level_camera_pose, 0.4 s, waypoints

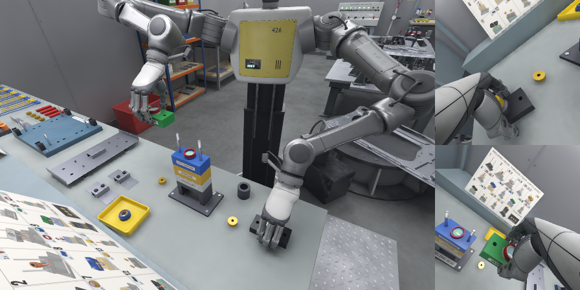R -200 288 587, -1 100 5, -53 4 -84, 46, tips 13 19 134, 25 82 135, 7 82 136, -11 83 132. L 130 551 360, 0 100 0, 52 0 85, 67, tips 12 -9 134, 25 -93 135, 7 -93 135, -12 -93 131. Base. Camera 570, -2 57 82, 100 4 0
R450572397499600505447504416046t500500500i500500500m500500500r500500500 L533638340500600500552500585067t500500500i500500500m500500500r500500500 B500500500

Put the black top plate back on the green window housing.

R468569381500600500447500415031t501526494i499486497m499492498r499496499 L533638340500600500553500585067
